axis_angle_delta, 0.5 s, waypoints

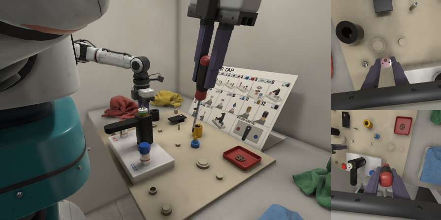R 395 -111 303, 0 21 -98, 0 -98 -21, 29. L 405 254 43, 0 -1 -100, 0 -100 1, 30. Base. Camera 117 -397 382, 49 79 -36, 85 -53 -2

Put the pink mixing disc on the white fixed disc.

right position: 0.0 0.0 0.0; gripper: 0.0
left position: -1.3 -3.0 14.7; rotation: -0.25 0.94 -0.23 0.1; gripper: 2.3
base: 0.0 0.0 0.0
